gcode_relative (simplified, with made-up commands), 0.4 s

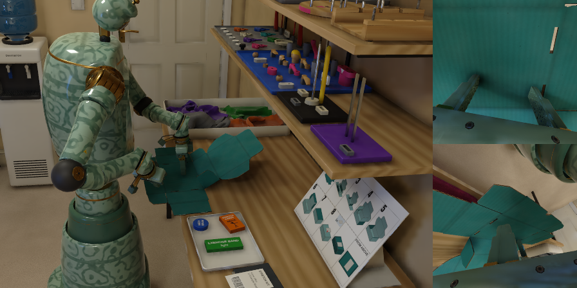R 227 -180 818, 31 55 -78, -85 52 3, 0. L 361 47 756, 9 -2 -100, 18 98 0, 80. Base. Camera 117 -1636 1689, 20 88 -43, 98 -20 4

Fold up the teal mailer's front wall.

T1 G91 G1 X-47.0 Y34.8 Z-55.1 A14.3 B5.6 C-18.9 S0.0
T2 G91 G1 X0.0 Y0.0 Z0.0 A0.0 B0.0 C0.0 S80.0
